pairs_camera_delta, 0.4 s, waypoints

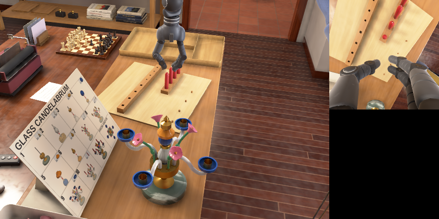R 20 -184 1386, -4 82 58, 100 0 6, 20, tips 0 -21 177, 15 20 178, -15 21 178. Base. Camera 861, 3 -80 -59

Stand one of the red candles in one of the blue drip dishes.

position x=-9 y=-18 z=+73 rotation rx=+0.7 ry=+8.8 rz=+6.6 grip=+1 thumb thumb_x=+0 thumb_y=+0 thumb_z=+1 index index_x=+0 index_y=+1 index_z=+0 middle middle_x=+0 middle_y=+0 middle_z=+0 | base forward=+0 left=+0 turn_left=+0.0
